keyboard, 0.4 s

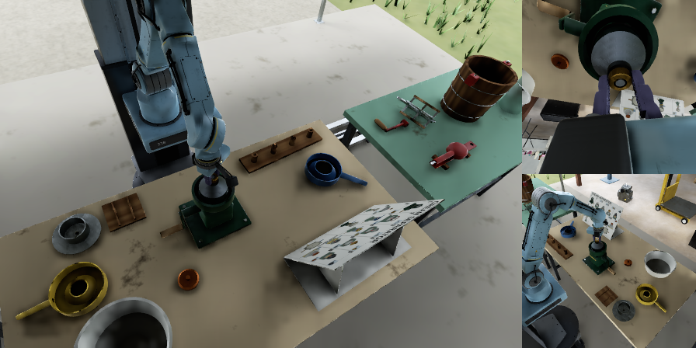R -81 735 514, 0 100 -1, 50 0 87, 29. Base. Camera 973, 7 80 59, 100 -9 0

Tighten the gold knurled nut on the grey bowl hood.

> z15
